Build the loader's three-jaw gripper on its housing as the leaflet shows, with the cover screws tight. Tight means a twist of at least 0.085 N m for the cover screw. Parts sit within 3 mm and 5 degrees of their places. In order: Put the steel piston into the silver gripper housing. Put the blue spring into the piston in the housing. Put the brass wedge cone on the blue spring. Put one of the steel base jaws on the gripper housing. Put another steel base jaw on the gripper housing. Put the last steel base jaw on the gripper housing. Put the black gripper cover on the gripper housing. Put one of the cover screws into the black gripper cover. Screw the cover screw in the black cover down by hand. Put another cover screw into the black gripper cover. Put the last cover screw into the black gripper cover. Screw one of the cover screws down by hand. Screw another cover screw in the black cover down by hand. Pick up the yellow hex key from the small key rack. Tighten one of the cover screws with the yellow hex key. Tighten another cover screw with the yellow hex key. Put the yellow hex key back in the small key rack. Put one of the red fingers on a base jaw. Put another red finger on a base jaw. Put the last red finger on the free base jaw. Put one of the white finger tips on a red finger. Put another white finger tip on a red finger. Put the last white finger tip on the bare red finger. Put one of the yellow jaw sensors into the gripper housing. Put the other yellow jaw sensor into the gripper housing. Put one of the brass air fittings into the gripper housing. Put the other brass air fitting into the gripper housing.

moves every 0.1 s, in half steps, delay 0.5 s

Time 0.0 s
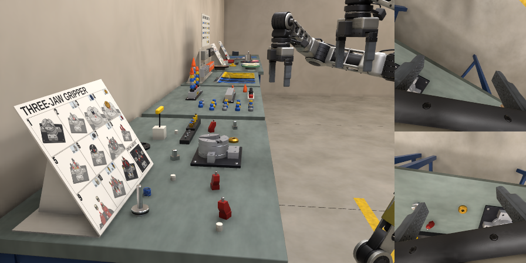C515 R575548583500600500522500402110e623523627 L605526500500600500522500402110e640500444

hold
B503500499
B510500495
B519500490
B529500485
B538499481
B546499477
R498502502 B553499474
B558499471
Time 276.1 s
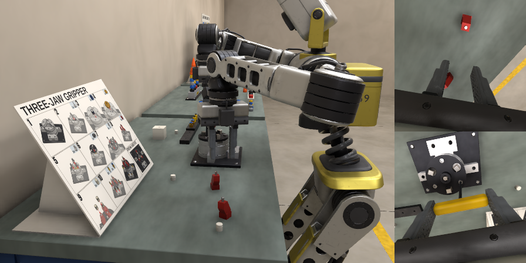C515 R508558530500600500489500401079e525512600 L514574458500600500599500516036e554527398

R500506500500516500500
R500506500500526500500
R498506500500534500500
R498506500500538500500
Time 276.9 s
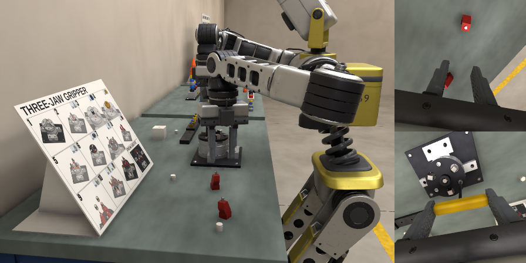C515 R508558530500600500469500405079e525511599 L514574458500600500599500516036e554527398

R500506500500538500500
R498506500500538500500
R498506500500538500500
R498506500500538500500
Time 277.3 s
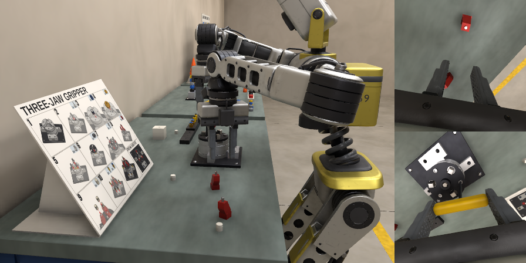C515 R508558530500600500447501416079e526510599 L514574458500600500599500516036e554527398

R498506500500538500500
R498506500500538500500e504488499
R498506500500538500500
R500506500500538500500
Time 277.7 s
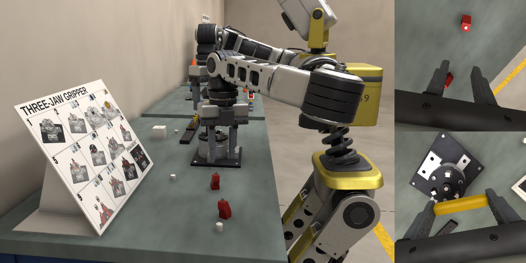C515 R508558530500600500423500436079e526508599 L514574458500600500599500516036e554527398

R500506500500538500500
R500504500500538500500
R500504500500538500500
R500504500500538500500
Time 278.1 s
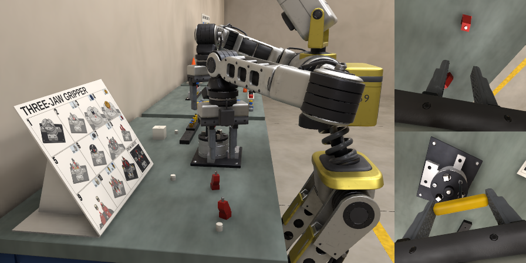C515 R508558530501600500410501457079e527507599 L514574458500600500599500516036e554527398

R500504500500538500500
R498504500500538498500
R498504500500536498500
R500504500500538500500
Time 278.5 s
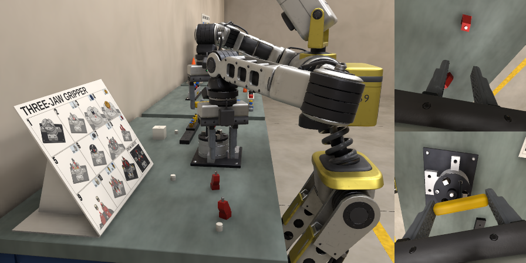C515 R507558530500600500401500487079e528504599 L514574458500600500599500516036e554527398

R500504500500538500500
R500506502500538500500
R498506500500536500500
R500506500500530500500
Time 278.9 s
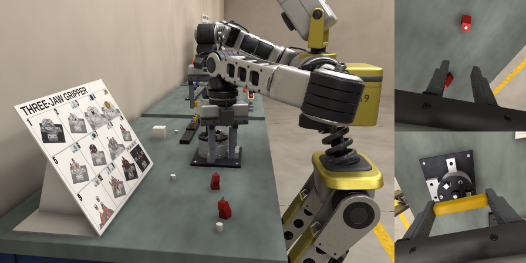C515 R507558530500600500401500511079e528503599 L514574458500600500599500516036e554527398

R500506500500524500500
hold
R498506500500506498500
hold
